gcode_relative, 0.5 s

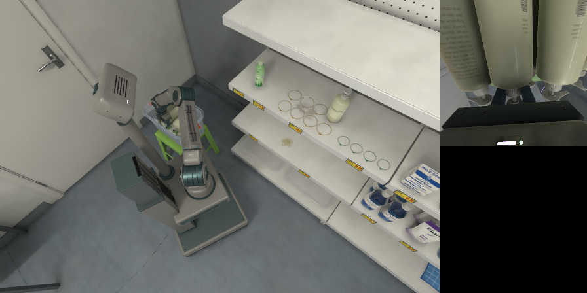R 25 575 579, -9 -4 -100, 41 -91 0, 28. Base. Camera 83 -446 1890, 13 45 -88, 90 -43 -9

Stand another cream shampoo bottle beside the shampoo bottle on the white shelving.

G91 G1 X6.8 Y-1.7 Z94.5 A-2.0 B4.4 C-0.3 S0.9
